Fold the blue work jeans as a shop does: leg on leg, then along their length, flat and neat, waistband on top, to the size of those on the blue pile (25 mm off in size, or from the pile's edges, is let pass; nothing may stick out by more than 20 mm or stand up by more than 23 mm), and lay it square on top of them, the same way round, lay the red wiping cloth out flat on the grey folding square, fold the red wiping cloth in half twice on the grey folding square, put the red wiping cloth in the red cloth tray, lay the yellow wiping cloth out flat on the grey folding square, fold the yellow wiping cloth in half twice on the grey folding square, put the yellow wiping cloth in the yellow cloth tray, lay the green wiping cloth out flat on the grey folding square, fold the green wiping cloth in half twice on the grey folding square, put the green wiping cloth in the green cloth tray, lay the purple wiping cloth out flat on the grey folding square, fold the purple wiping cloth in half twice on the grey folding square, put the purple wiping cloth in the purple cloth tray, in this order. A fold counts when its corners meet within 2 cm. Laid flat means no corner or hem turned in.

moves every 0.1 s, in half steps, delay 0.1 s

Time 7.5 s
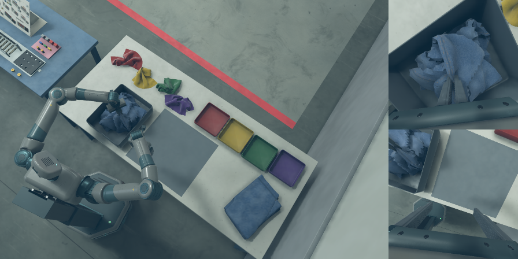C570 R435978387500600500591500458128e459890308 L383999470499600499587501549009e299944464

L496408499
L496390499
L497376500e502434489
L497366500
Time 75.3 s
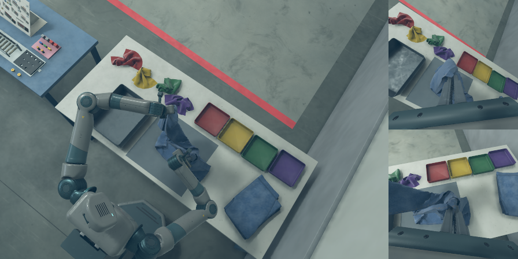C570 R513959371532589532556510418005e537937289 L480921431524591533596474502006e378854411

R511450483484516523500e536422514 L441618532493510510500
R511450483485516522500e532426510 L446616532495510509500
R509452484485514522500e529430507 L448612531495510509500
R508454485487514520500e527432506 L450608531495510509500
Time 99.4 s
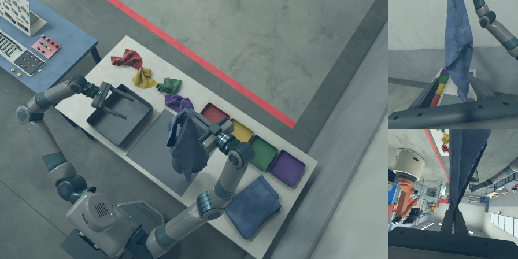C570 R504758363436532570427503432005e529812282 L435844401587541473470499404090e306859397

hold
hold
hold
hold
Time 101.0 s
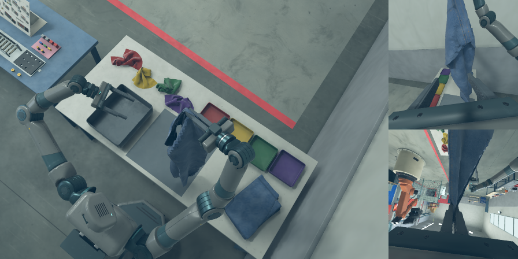C570 R504758363436532570427503432005e529812282 L435844401587541473470499404090e306859397

hold
hold
hold
hold
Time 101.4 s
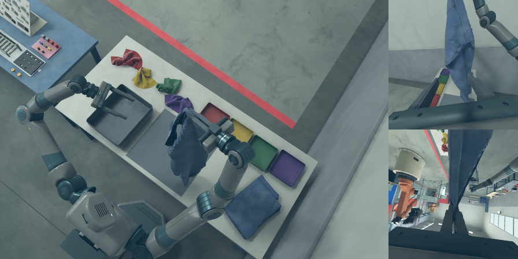C570 R504758363436532570427503432005e529812282 L435844401587541473470499404090e306859397

hold
hold
hold
hold
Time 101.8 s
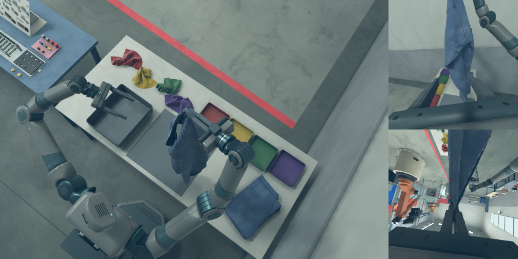C570 R504758363436532570427503432005e529812282 L435844401587541473470499404090e306859397

hold
hold
hold
hold
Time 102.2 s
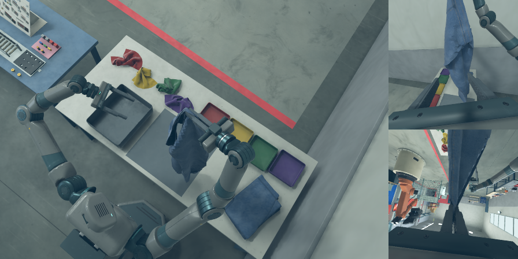C570 R504758363436532570427503432005e529812282 L435844401587541473470499404090e306859397

hold
hold
hold
hold
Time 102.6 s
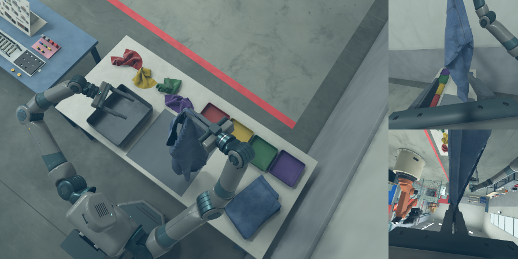C570 R504758363436532570427503432005e529812282 L435844401587541473470499404090e306859397

hold
hold
hold
hold
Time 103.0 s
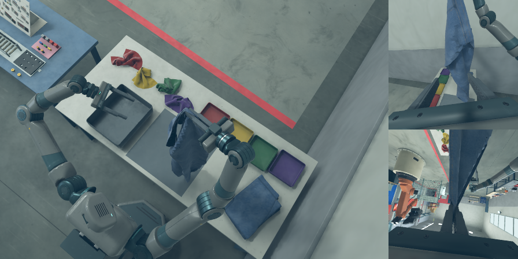C570 R504758363436532570427503432005e529812282 L435844401587541473470499404090e306859397

hold
hold
hold
hold
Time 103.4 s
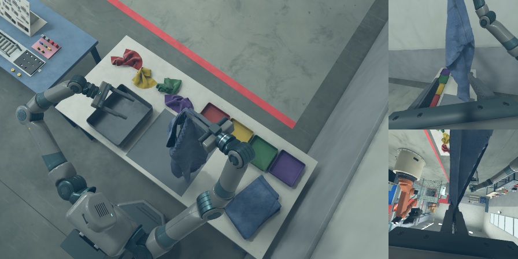C570 R504758363436532570427503432005e529812282 L435844401587541473470499404090e306859397

hold
hold
hold
hold
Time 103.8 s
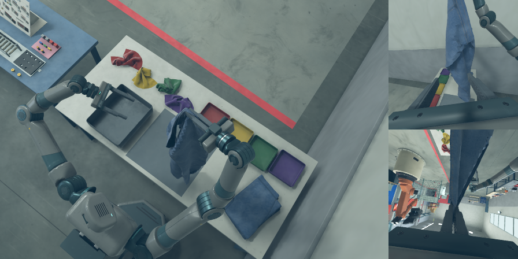C570 R504758363436532570427503432005e529812282 L435844401587541473470499404090e306859397

hold
hold
hold
hold
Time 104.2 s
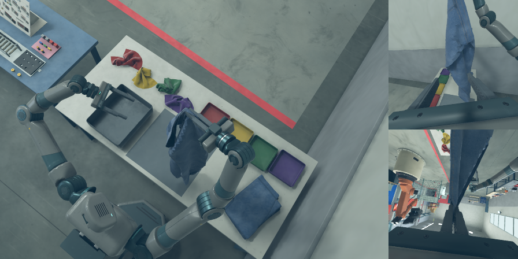C570 R504758363436532570427503432005e529812282 L435844401587541473470499404090e306859397

hold
hold
hold
hold
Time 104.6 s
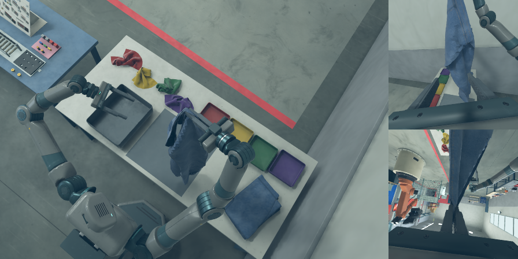C570 R504758363436532570427503432005e529812282 L435844401587541473470499404090e306859397

hold
hold
hold
hold
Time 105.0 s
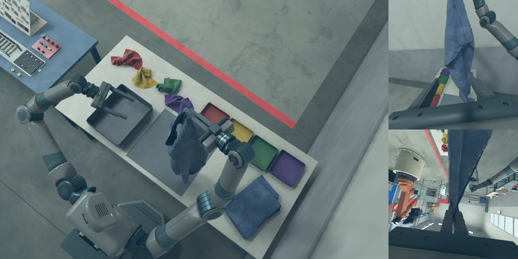C570 R504758363436532570427503432005e529812282 L435844401587541473470499404090e306859397

hold
hold
hold
hold
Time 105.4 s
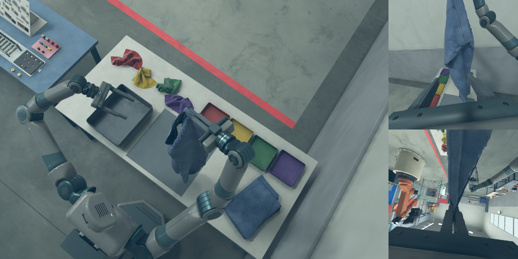C570 R504758363436532570427503432005e529812282 L435844401587541473470499404090e306859397

hold
hold
hold
hold
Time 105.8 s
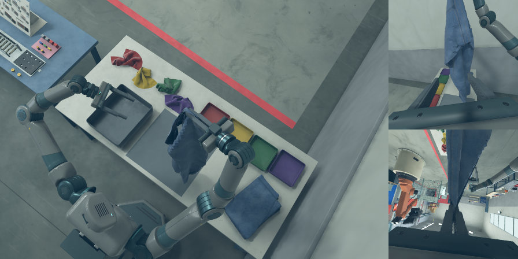C570 R504758363436532570427503432005e529812282 L435844401587541473470499404090e306859397

hold
hold
hold
hold
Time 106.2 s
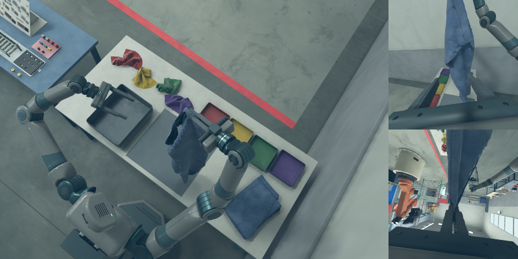C570 R504758363436532570427503432005e529812282 L435844401587541473470499404090e306859397

hold
hold
hold
hold
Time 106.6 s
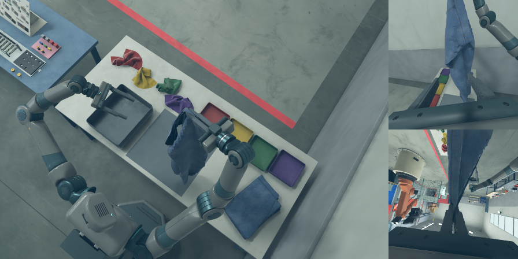C570 R504758363436532570427503432005e529812282 L435844401587541473470499404090e306859397

hold
hold
hold
hold
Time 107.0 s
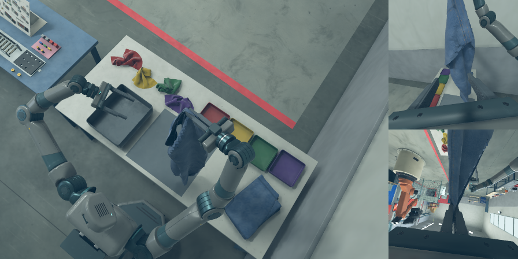C570 R504758363436532570427503432005e529812282 L435844401587541473470499404090e306859397

hold
hold
hold
hold
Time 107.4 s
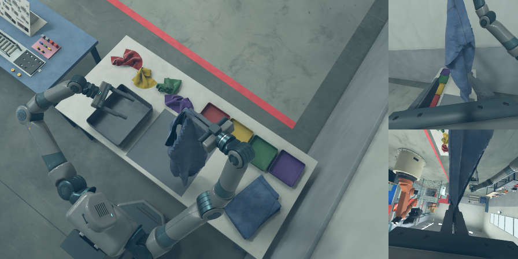C570 R504758363436532570427503432005e529812282 L435844401587541473470499404090e306859397

hold
R500500497 L504504493501500496500
R501504501 L507514490500496492500
R505510510 L514528488498492485500
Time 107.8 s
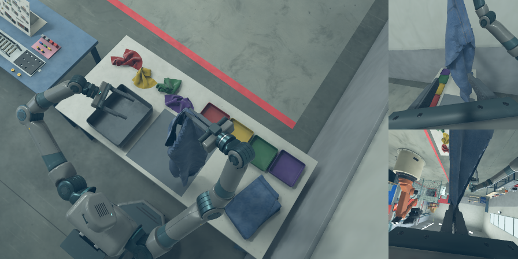C570 R504758363436532570427503432005e529812282 L435844401587541473470500404090e306859397

R508514518 L518542486498488479500
R510520525e508516512 L525556485496484472500e459546479
R510524531 L529566483496480466500
R513528533 L534572480494478462500
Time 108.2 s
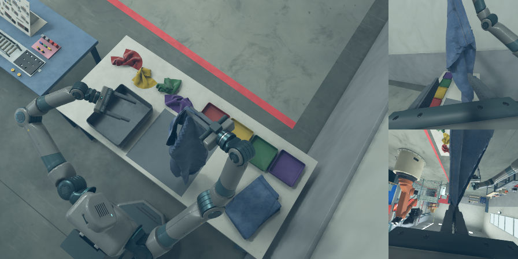C570 R505760366436532570427503431005e529814283 L438850400592532477476501403090e301865395

R516530533 L536574479495476458500
R516532533 L537572477494476456500
R517536535 L537568474494476456500
R516534533 L536558473495476458500
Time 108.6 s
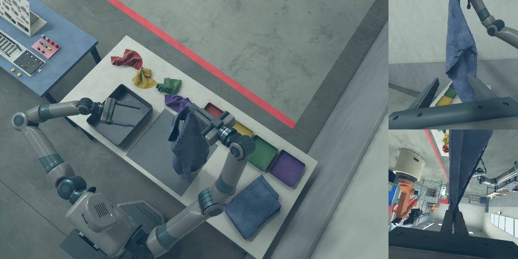C570 R507765372436532570427503431005e531817286 L443862397599511488488502401090e295873391

R514532532 L534548472498478460500
R516532530 L535540467501478460500
R514534529 L539536463504478460500
R514538529 L542536457505476459500e598526568
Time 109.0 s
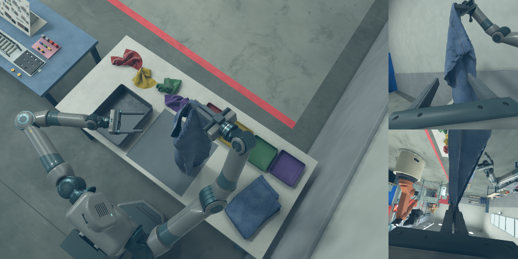C570 R509771378436532570427503431005e532821289 L449871394599489500500501400090e297877393

R514540529 L546536455505474459500
R515542528 L547536454507474457500
R517544529 L546534450508474459500
R515540528 L543532450507474460500
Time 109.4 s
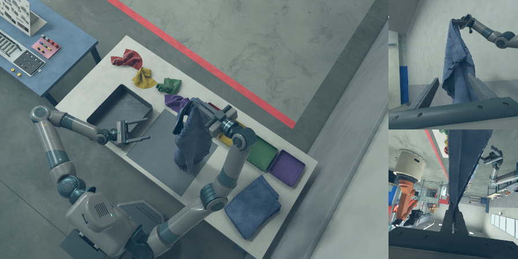C570 R512778384436532570427503431005e534826291 L456877388594467512514503401090e313882404

R514536526 L537526450505476462500
R510530522 L530522455505478464500
R508526518 L524518459504482469500
R503520514 L517514467503486476500
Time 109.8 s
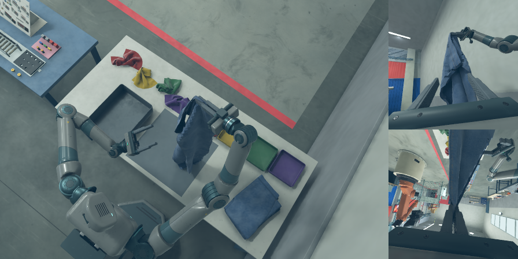C570 R515785389436532570427503431005e536830294 L463882381583448522527502404090e338897412

R500512508 L512510475502490483500
R499506501
hold
L500498494
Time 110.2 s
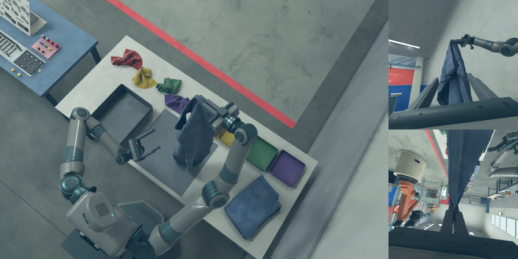C570 R515788392436532570427503431005e536832295 L466884377575439526533500406090e351908412

R497496494
hold
hold
hold
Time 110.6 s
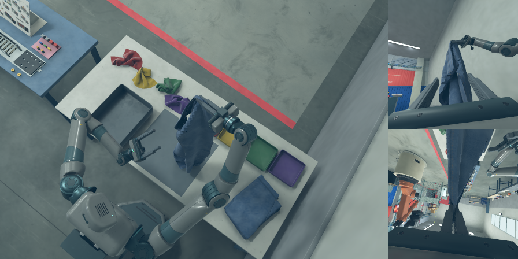C570 R515788392436532570427503432005e536832295 L466884377575439527534500406090e352908412

hold
R496496496 L497498497
R494496497
hold
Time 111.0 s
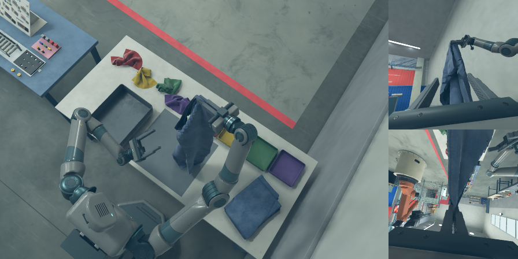C570 R515788392436532570427503432005e536832295 L466884377575439527534500406090e352908412

L499498499
hold
hold
hold
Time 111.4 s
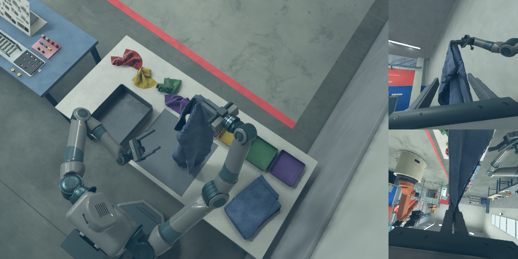C570 R515788392436532570427503432005e536832295 L466884377575439527534500406090e352908412

hold
hold
hold
hold
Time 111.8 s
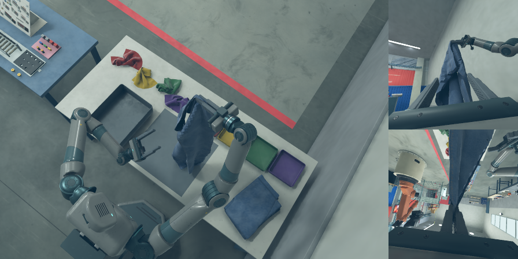C570 R515788392436532570427503432005e536832295 L466884377575439527534500406090e352908412

hold
hold
hold
hold
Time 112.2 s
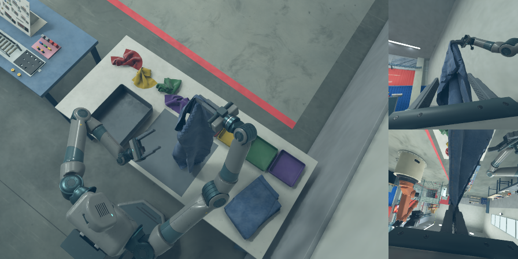C570 R515788392436532570427503432005e536833295 L466884377575439527534500406090e352908412

hold
hold
hold
hold
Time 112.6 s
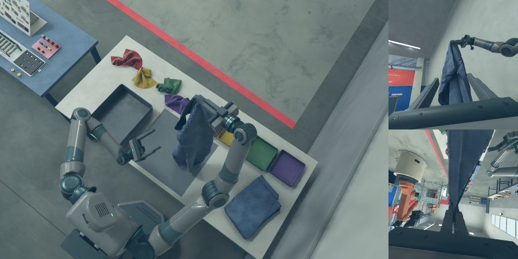C570 R515788392436532570427503432005e536833295 L466884377575439527534500406090e352908412

hold
hold
hold
hold
